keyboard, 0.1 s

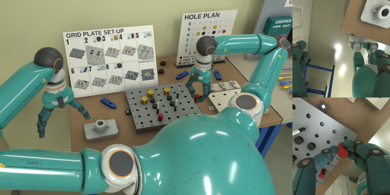R 231 671 800, 1 100 0, 76 -1 -65, 10, tips 0 -14 145, 12 12 146, -12 15 146. L -243 598 561, -1 100 0, 87 1 49, 126, tips 0 75 145, 12 -74 147, -12 -74 147. Base. Camera 787, 2 65 76, 100 -3 0

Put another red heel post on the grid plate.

R> a20 f5 s9 e1 x10
